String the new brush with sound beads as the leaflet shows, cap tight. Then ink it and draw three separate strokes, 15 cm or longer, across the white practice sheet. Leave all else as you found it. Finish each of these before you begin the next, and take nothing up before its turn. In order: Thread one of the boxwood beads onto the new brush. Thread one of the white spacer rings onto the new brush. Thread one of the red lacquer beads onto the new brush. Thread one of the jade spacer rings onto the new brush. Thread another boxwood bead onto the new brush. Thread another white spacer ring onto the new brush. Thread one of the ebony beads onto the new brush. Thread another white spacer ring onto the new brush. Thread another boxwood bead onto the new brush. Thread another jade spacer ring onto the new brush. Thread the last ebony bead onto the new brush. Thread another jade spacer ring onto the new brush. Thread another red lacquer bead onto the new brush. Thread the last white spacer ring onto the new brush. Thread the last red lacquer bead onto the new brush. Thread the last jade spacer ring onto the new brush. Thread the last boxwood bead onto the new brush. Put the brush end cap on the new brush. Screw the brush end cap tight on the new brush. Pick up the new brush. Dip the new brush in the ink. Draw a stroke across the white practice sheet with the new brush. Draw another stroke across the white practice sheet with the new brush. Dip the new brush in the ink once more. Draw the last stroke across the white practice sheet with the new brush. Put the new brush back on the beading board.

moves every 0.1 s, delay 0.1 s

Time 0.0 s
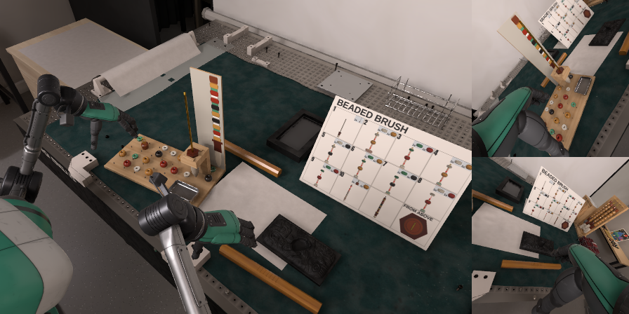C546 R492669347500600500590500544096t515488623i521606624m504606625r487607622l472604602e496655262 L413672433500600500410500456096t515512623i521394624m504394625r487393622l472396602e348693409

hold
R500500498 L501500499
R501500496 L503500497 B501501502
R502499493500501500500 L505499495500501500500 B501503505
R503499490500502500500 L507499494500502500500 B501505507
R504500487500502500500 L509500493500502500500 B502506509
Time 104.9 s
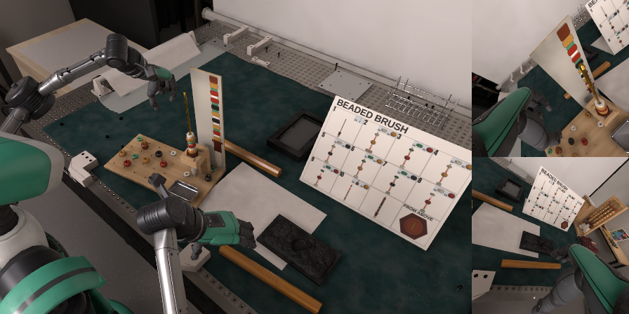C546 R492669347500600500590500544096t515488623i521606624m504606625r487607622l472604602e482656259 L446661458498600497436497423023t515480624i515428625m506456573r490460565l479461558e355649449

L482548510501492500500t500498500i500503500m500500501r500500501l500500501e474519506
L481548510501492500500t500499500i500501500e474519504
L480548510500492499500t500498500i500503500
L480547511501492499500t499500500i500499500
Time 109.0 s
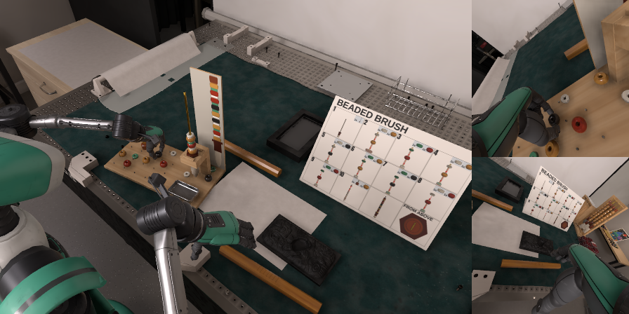C546 R492669347500600500590500544096t515488623i521606624m504606625r487607622l472604602e482657259 L432719466500600500456500410011t515472624i515436625m507456567r490460560l479460554e335671451

Lm500500497r500499497l500499498
hold
Lm500500497r500499498l500499498
hold
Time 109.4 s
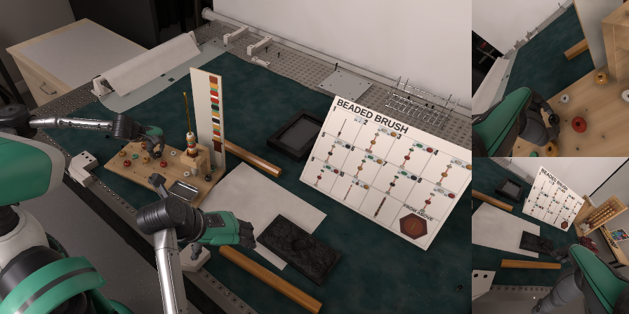C546 R492669347500600500590500544096t515488623i521606624m504606625r487607622l472604602e482657259 L432719466500600500456500410011t515472624i515436625m507456564r490459557l478459552e335671451

L499496500
L499491500m500499499r500499499
L499484500
L499478499
L500470498
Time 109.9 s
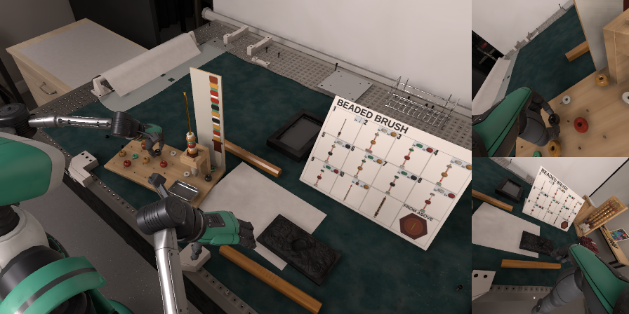C546 R492669347500600500590500544096t515488623i521606624m504606625r487607622l472604602e482657259 L431713466500600500456500410012t515472624i515436625m507455563r490458556l478459551e334670451

L502464496500502500500e503485501
L505457494500504500500e506482502
L508451493500506500500e510481502
L510448490500507501500e514482502
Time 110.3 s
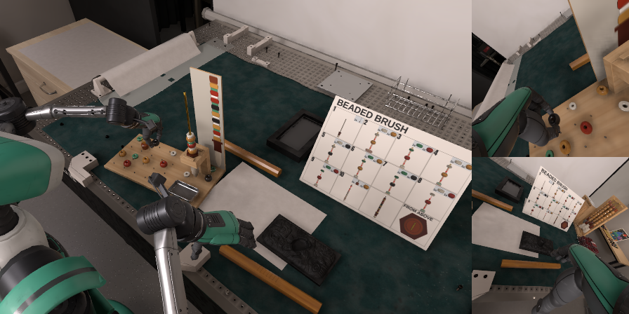C546 R492669347500600500590500544096t515488623i521606624m504606625r487607622l472604602e482657259 L432698464501600500453500412012t515472624i515436625m507455563r490458556l478459551e337663451

L512444488500507500500e517480500
L512447486500507500500e519480499
L513448484500507500500e520479499
L511452484500507500500e520479498
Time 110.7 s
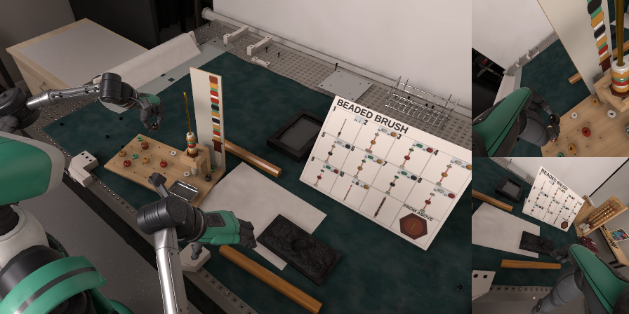C546 R492669346500600500590500544096t515488623i521606624m504606625r487607622l472604602e482656259 L438674458500600500443500418012t515472624i515436625m507455563r490458556l478459551e344655451

L510452484500507500500
L510450484500507500500
L509451483500506500500
L509450484500506500500
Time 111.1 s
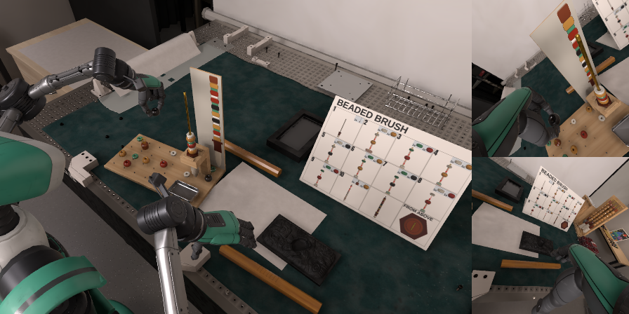C546 R492669347500600500590500544096t515488623i521606624m504606625r487607622l472604602e482656259 L442654452500600500436500424012t515472624i515436625m507455563r490458556l478459551e353646449

L510450485500507500500
L513451485500507500500e521471486
L517454484500507500500
L525465485500506500500
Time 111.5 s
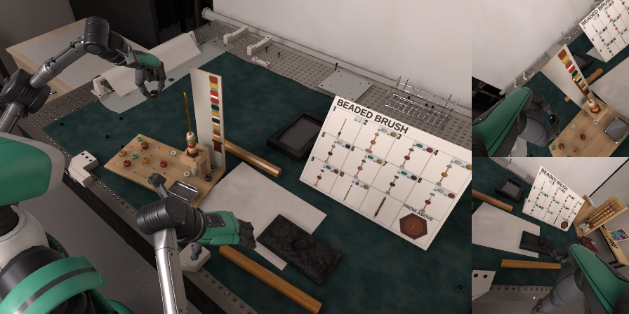C546 R492669347500600500590500544096t515488623i521606624m504606625r487607622l472604602e482657259 L446636446500600500429500429012t515472624i515436625m507455563r490458556l478459551e362634444

L534479487500505499500
L536495491500503499500
L533504494
L526506496
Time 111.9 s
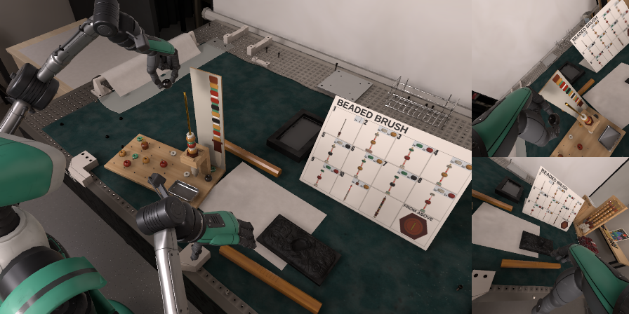C546 R492669347500600500590500544096t515488623i521606624m504606625r487607622l472604602e482657259 L459629441500600499425499434012t515472624i515436625m507455563r490458556l478459551e374630436

L519505496
L511502497
L505501498
hold
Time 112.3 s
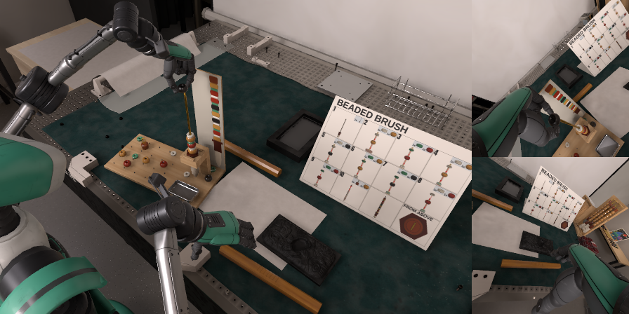C546 R492669347500600500590500544096t515488623i521606624m504606625r487607622l472604602e482657259 L467630439500600500425500434012t515472624i515436625m507455563r490458556l478459551e378630434

hold
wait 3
L500500500
L500501500
L500502500
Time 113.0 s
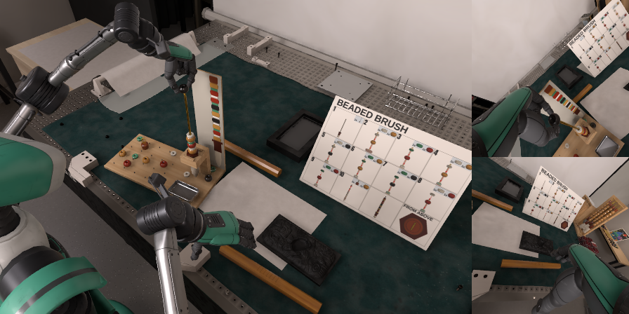C546 R492669347500600500590500544096t515488623i521606624m504606625r487607622l472604602e482657259 L467631439500600500425500434012t515472624i515436625m507455563r490458556l478459551e378630434

L500502500
L500503500
L500503499
L500503499
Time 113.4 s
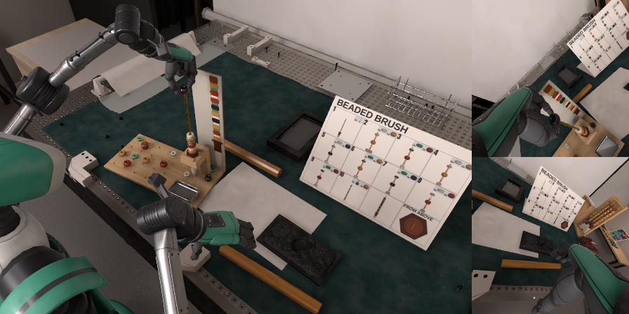C546 R492669347500600500590500544096t515488623i521606624m504606625r487607622l472604602e482657259 L467632439500600500425500434012t515472624i515436625m507455563r490458556l478459551e378631434

L500503500
L499504500
L499504500
L500504500
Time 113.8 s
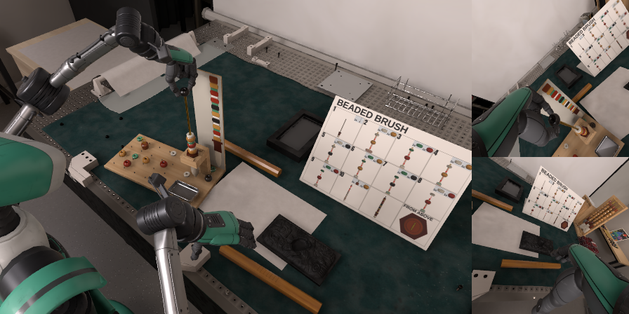C546 R492669347500600500590500544096t515488623i521606624m504606625r487607622l472604602e482657259 L467634439500600500425500434012t515472624i515436625m507455563r490458556l478459551e378632435

L501504500
L501504500
L500504500
L499504500
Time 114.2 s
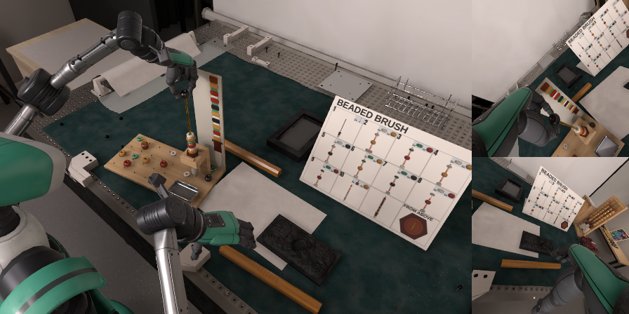C546 R492669347500600500590500544096t515488623i521606624m504606625r487607622l472604602e482657259 L467635439500600500425500434012t515472624i515436625m507455563r490458556l478459551e378633436

hold
L500500500
hold
hold
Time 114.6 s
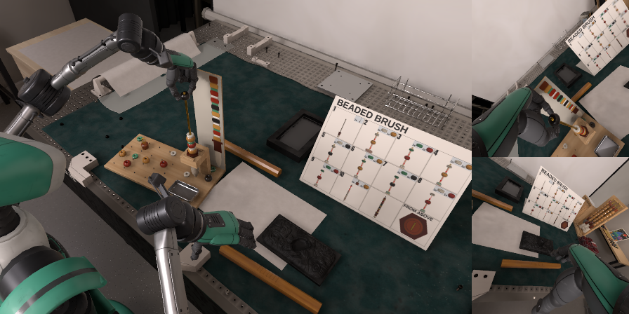C546 R492669347500600500590500544096t515488623i521606624m504606625r487607622l472604602e482657259 L467636440500600500425500434012t515472624i515436625m507455563r490458556l478459551e377633436

Lt500488497i502510498r499499499
Lt500493499i501503500
Lt500507502i500487503m500500502r500500501
Lt500524502i499474501m500501507r500500503l500500501
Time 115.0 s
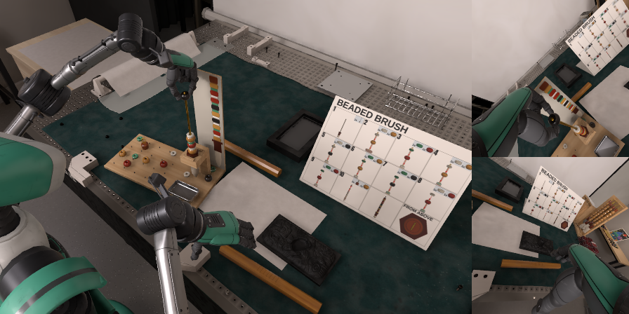C546 R492669347500600500590500544096t515488623i521606624m504606625r487607622l472604602e482657259 L467636440500600500425500434014t515472625i515432627m507455563r490458556l478459551e377633436

Lt500538499i499468499m499500508r500502507l501502505
Lt500531497i500473496r500501505l500501504
Lt501518496i501484496m500500505l501502506
Lm500501504r500500502l500501504
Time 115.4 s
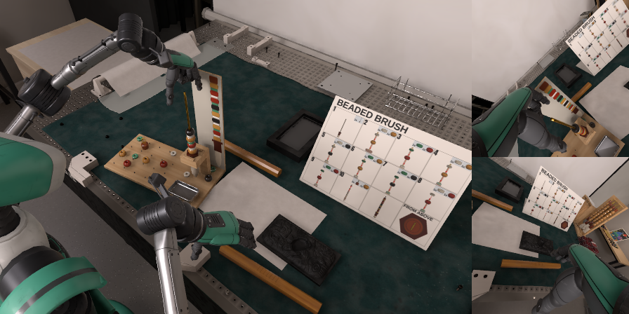C546 R492669347500600500590500544096t515488623i521606624m504606625r487607622l472604602e482657259 L467636440500600500425500434066t515508624i515398625m506455571r490459562l478460556e377633436

Lt500503499r500500502
Lr500500502
Li500497499r500500502
hold
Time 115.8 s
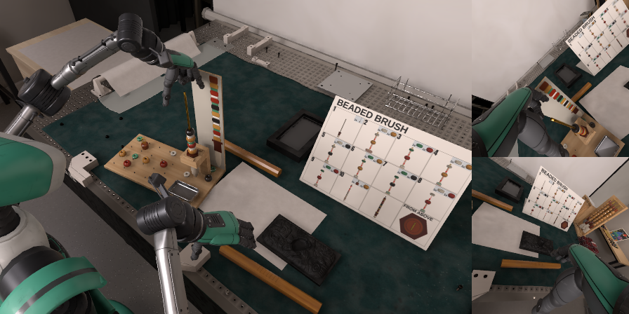C546 R492669347500600500590500544096t515488623i521606624m504606625r487607622l472604602e482657259 L467636440500600500425500434071t515512623i515397625m506456575r490459565l478461559e377633436

Lr500501501
hold
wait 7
L496499504t500490502i500504501
L492498509t500484502i500510502e491498504
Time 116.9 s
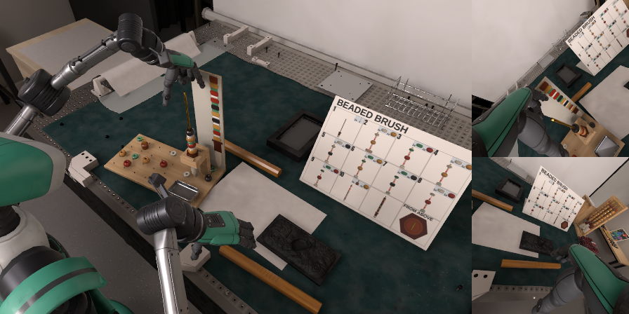C546 R492669347500600500590500544096t515488623i521606624m504606625r487607622l472604602e482657259 L466636441500600500425500434064t515507624i515399625m506456575r490460566l478461559e377634437

L486498516t500484498i500512501
L482499521500501500500t500488493i500507499
L478509525500503500500t500490486
L477521525500505500500t501491486i500506490
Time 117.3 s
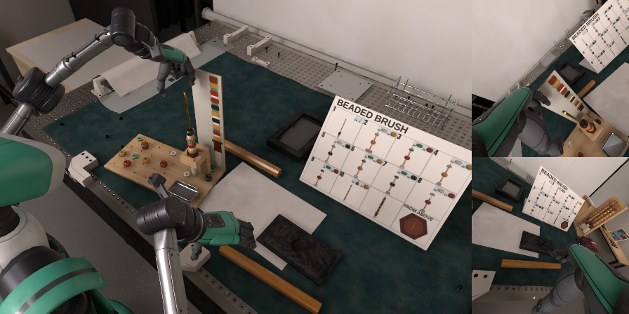C546 R492669347500600500590500544096t515488623i521606624m504606625r487607622l472604602e482657259 L460637448501600500424500435042t515490617i515410626m506456575r490460566l478461559e370635441

L481534521500507500500t501489489i500511482
L486542516500508500500t501489495i500510484
L489547512500508501500i501509491e474527513
L490548510500508501500t501498499i500500501
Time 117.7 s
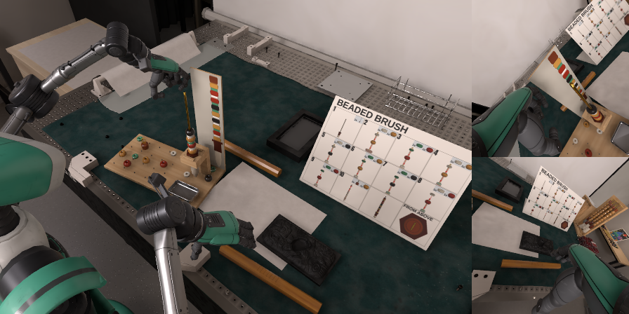C546 R492669347500600500590500544096t515488623i521606624m504606625r487607622l472604602e482657259 L453656456500600500417500445021t516477607i516425608m506456575r490460566l478461559e359647448

L490546511500508500500t500497499i500501501m500500498r500500499l501500499
L489548513499508500500t501500500i501505499m501500500r500500501l500500501
L490547514499508500500t500500501i500502498m500500501r500500501l500500501
L491547513500508500500t500500501i500502499m500500501
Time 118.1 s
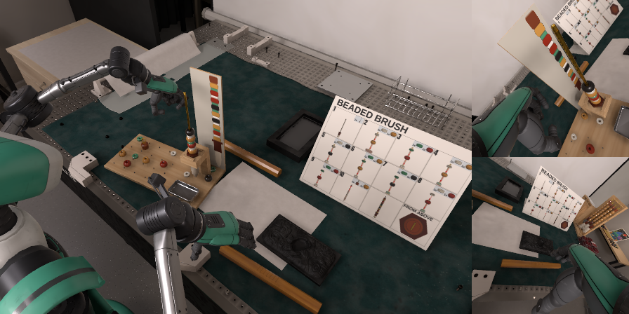C546 R492669347500600500590500544096t515488623i521606624m504606625r487607622l472604602e482656258 L449673461500600500411500454019t517476607i517427608m506456574r490460566l478461560e350658451

L491546511500508500500t499501500i500502500e479520502
L492545510500508500500t500499499i501505499m500500498r500500498l500500499e481517501
L492546510500508500500t500501500i500501500m500500499r500500499l501500500
L493545511500507500500t500498499i500502499l501500499
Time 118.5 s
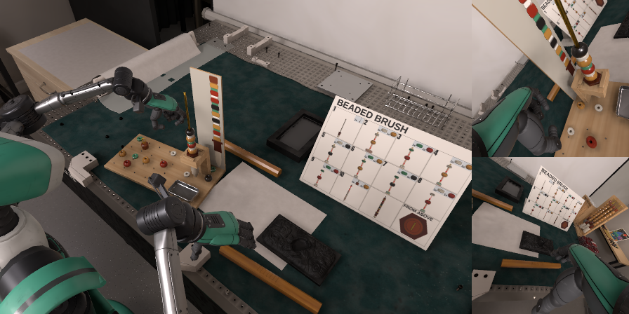C546 R492669347500600500590500544096t515488623i521606624m504606625r487607622l472604602e482657259 L446695466500600500406500466018t517477607i517430607m506456573r490460565l479461559e342666451

L495547509500506500500t501500500i500500501m500500501r500500501l501500500
L497546506500506499500
L498539503t500501500l500500501
L499529501
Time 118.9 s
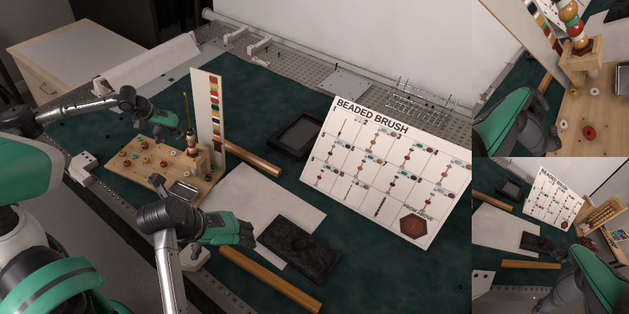C546 R492669347500600500590500544096t515488623i521606624m504606625r487607622l472604602e482657259 L445711468500600500404500472018t517476606i517430608m506456574r490460566l479461559e338674451

L499520499500500500500
L500513499
L500507500
L500502500
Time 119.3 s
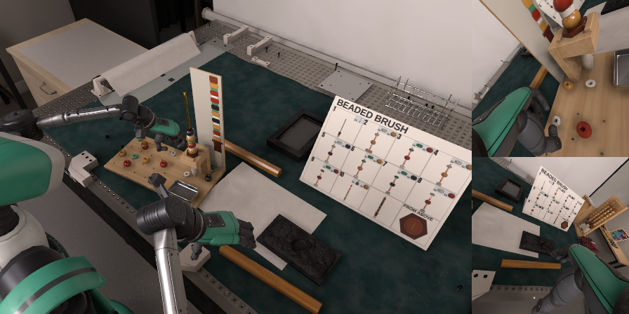C546 R492669347500600500590500544096t515488623i521606624m504606625r487607622l472604602e482657259 L445717468500600500404500472018t517476606i517430608m506456574r490460566l479461560e338676450

hold
hold
L499503500
L498507500e498499500
L498510500
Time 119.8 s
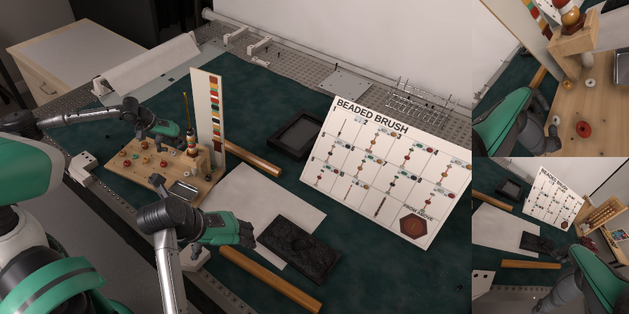C546 R492669347500600500590500544096t515488623i521606624m504606625r487607622l472604602e482657259 L444719468500600500404500472018t517476606i517430608m506456574r490460566l479461560e337676450

L499509500
L499510500
L500510500
L500509500
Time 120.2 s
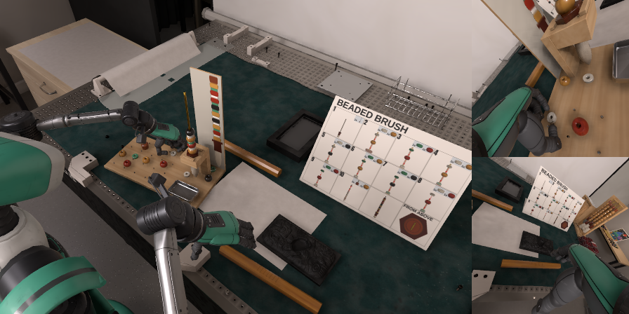C546 R492669347500600500590500544096t515488623i521606624m504606625r487607622l472604602e482657259 L444723468500600500404500472018t517476606i517430608m506456574r490460566l479461560e337677450

L500507499
hold
Li500499500
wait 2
L500503500t500498501i500502501
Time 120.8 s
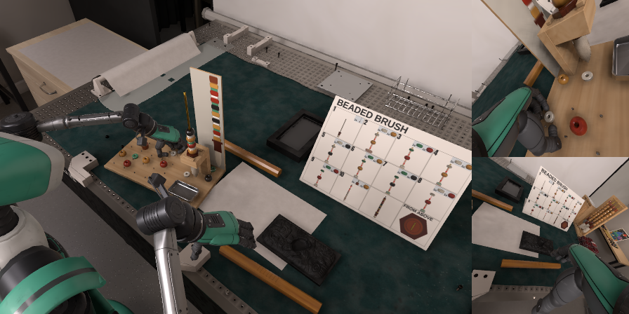C546 R492669346500600500590500544096t515488623i521606624m504606625r487607622l472604602e482657259 L444724468501600500404501472017t517476606i517431607m506456574r490460566l479461560e337678450

Lt500496501i500504501
hold
Lt501496500i501504501
Li501504501
Li501504501
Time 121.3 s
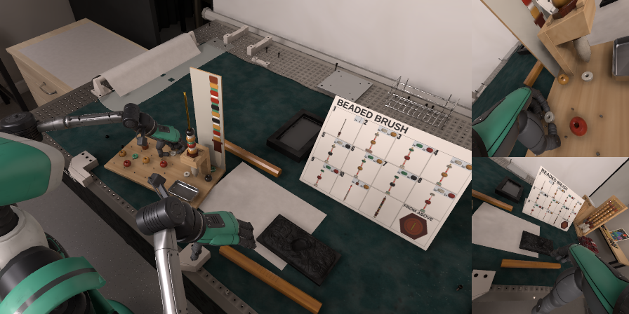C546 R492669347500600500590500544096t515488623i521606624m504606625r487607622l472604602e482657259 L444724468501600500404501472011t517472606i518436607m506456574r490460566l479461560e337678450

Lt500498500i500504500
Lt500497500i500504500
Lt500501500i499500500
Lt500498499i500502499m500500498r500500498l500500498
Li500503499m500500497r500500497l500500497
Lt501497499m500500497r500500497
